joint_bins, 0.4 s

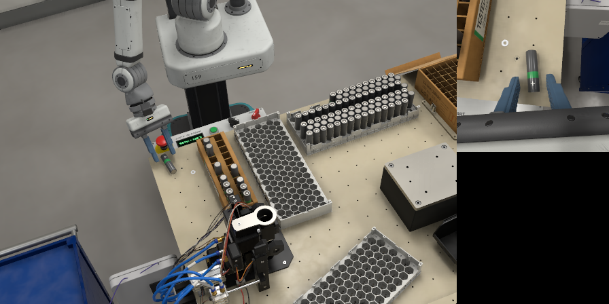R joints 36 25 133 91 27 -139, 483 -181 29, 53 17 -83, 30 -95 -1, 38. Torso joints 430. Camera 1484 -107 1144, -65 6 -76, 21 97 -9

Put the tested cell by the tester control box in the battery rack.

141 136 138 172 159 72 88 128
